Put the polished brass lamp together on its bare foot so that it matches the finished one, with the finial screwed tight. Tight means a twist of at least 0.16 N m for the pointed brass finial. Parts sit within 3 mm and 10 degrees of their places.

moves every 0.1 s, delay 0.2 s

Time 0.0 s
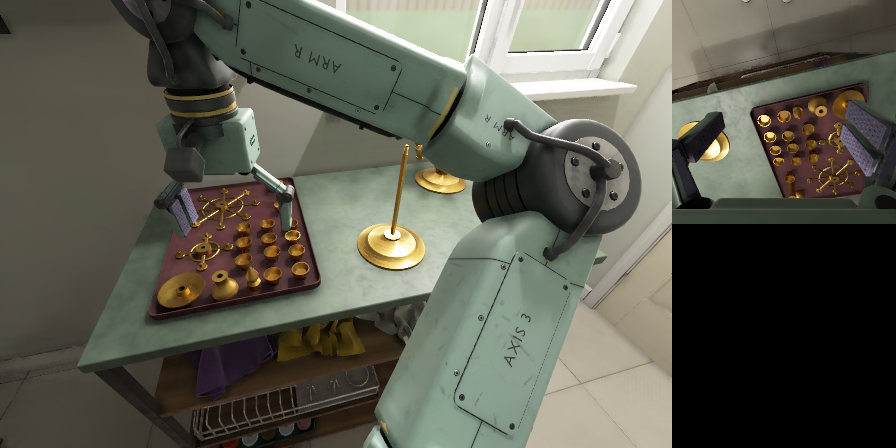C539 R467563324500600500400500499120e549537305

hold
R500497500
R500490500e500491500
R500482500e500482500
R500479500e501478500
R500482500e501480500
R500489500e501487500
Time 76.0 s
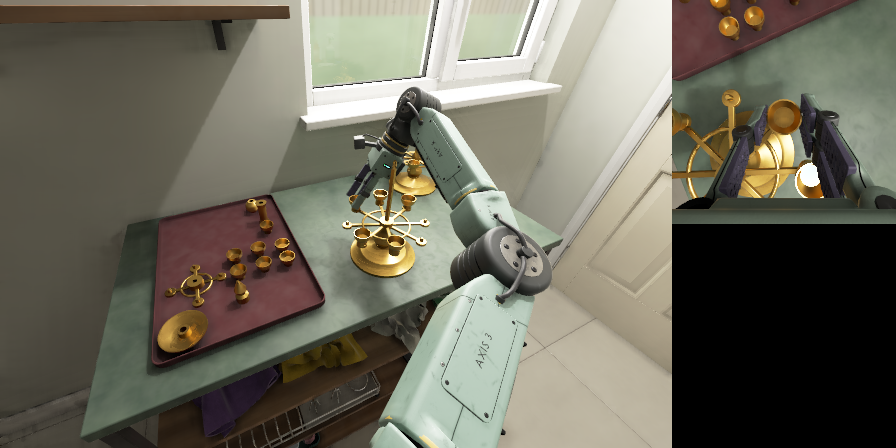C539 R515600400452588500501501600036e556576316

hold
hold
hold
R500494500
R500483500
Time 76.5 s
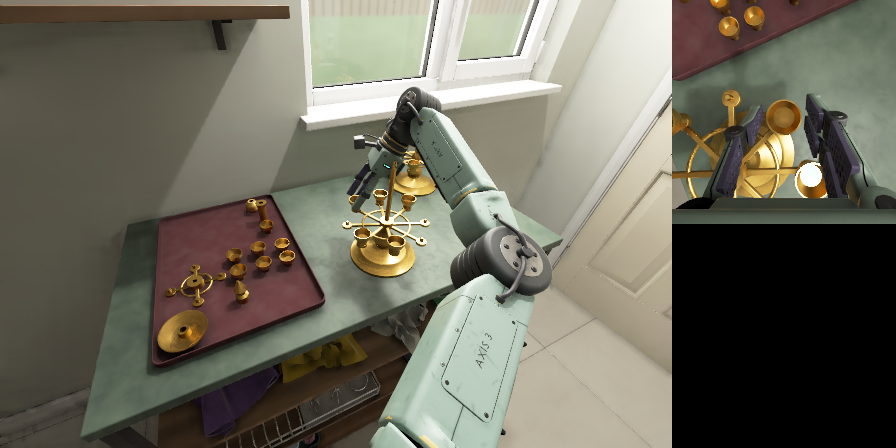C539 R515600400452588500501501600047e556576316

R496477503500503500500
R490479508500508499500
R481486512500517498500
R471492513500527497500
R465498509500533497500e506499495
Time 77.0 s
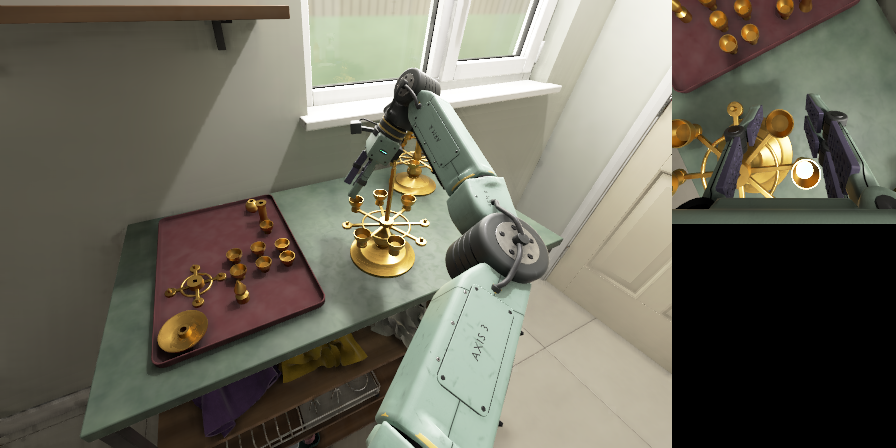C539 R512591403453588504509501600047e554571317

R465504500500536498500
R468509490500537499500
R469511482501537500500
R471513477501537501500
R472516473501537501500
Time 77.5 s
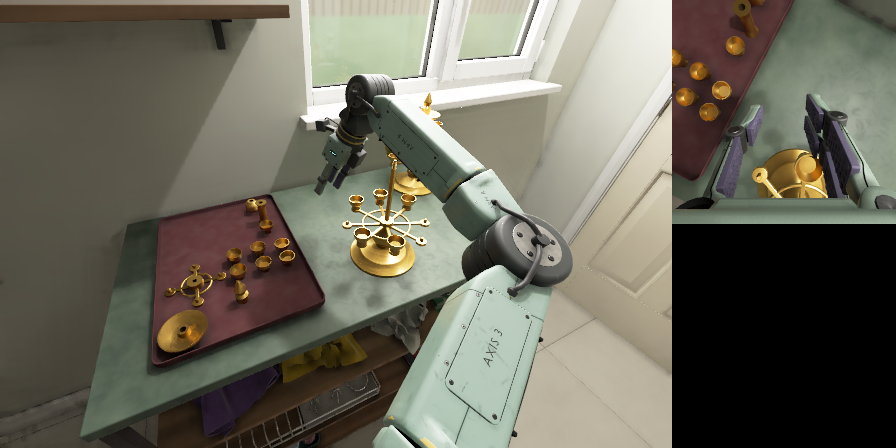C539 R494592403468590528566500575047e558569314

R473518469502537501500
R474518467502537501500e493482500
R474519465502537502500
R475520464501536501500
R478518467501533500500
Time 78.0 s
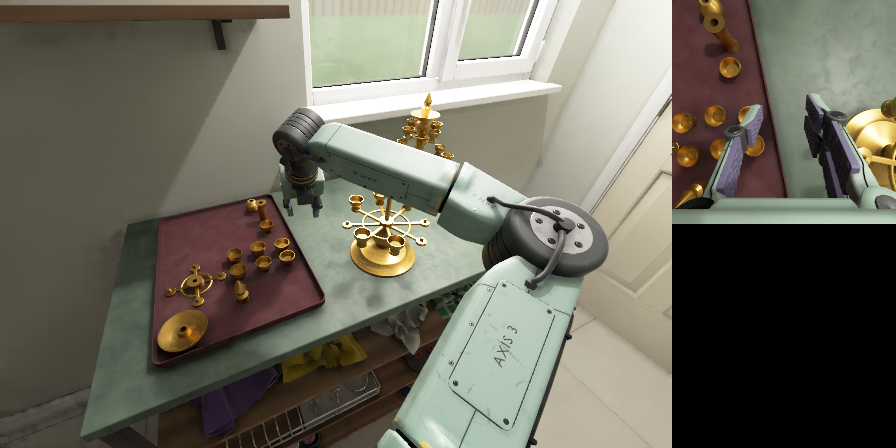C539 R480601387493589546599499516047e559560310

R483513475501526500500
R490508483501517500500
R496504492
hold
hold
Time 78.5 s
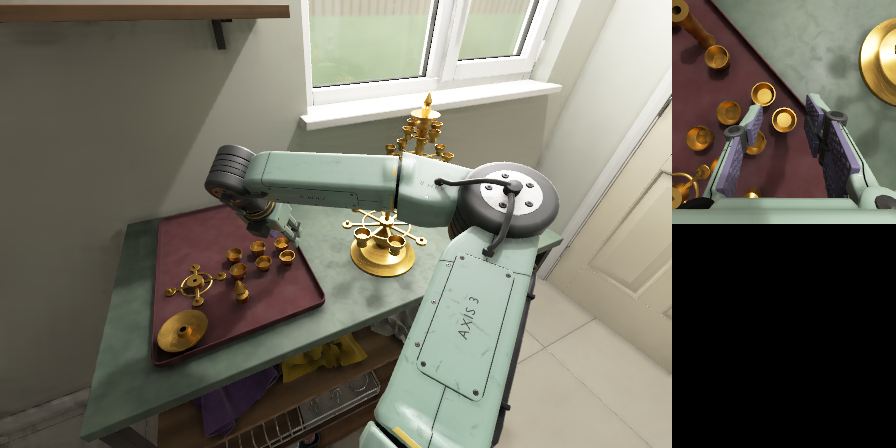C539 R471609373515587547596500471047e548552316

hold
hold
R499500500
hold
R499500500
hold
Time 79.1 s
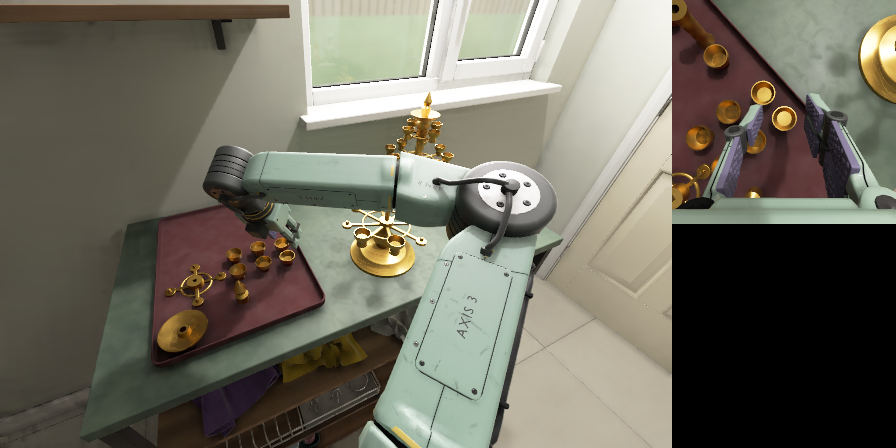C539 R470609374514588546596500471047e547552316

hold
R500503500
R501506500499500501500
R501513500
R501519500
R500523499
R499522500
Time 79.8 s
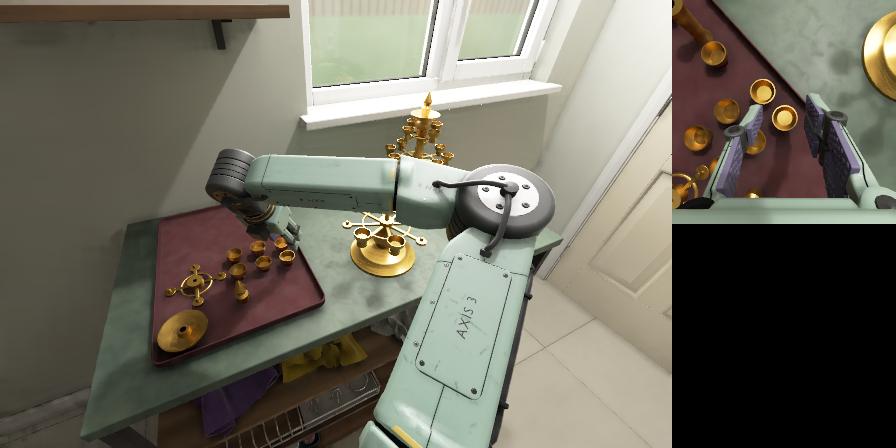C539 R471611374514588545596500471047e547554317

R500522500
R500520500
R500512499
R500505500
hold
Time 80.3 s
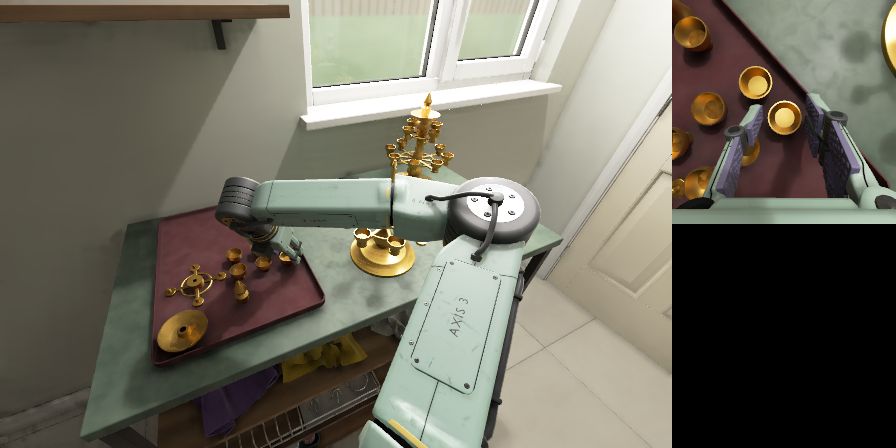C539 R471623373514588545596500471047e548559318

hold
hold
hold
R500500500500500500481
hold
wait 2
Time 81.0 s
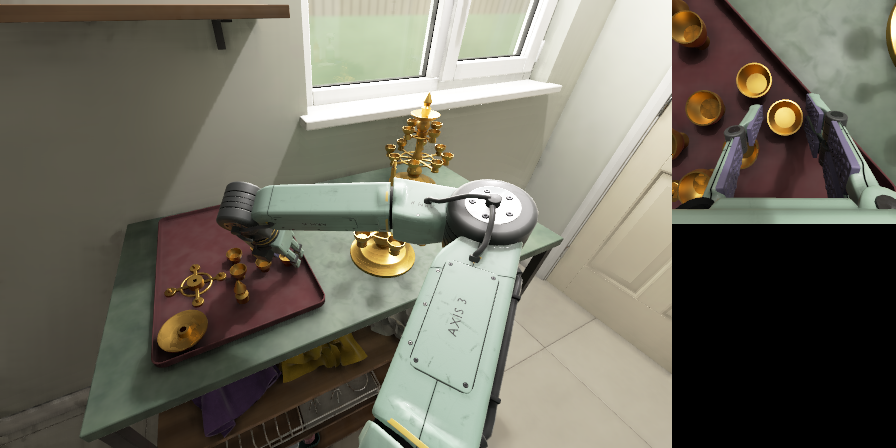C539 R471624374514588545596500471047e548560319

hold
hold
R500500500500500500491
hold
R500493500
